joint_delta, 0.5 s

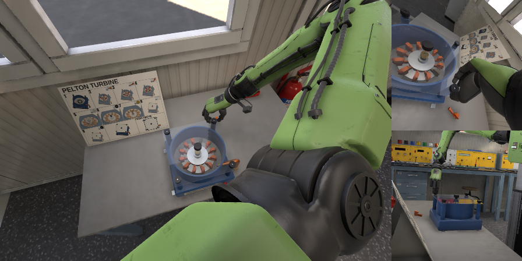R joints -55 113 105 10 69, 401 -370 178, 0 -9 -100, 65 76 -6, 24, tips 16 28 125, 25 67 125, 6 67 126, -10 43 56. Torso joints 764. Base. Head -37 57. Camera 105 -42 765, 43 -33 -84, -61 -80 0

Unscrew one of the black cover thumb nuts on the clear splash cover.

R500500500500501515t499491500i499506500m500507499r500497509 B500500500
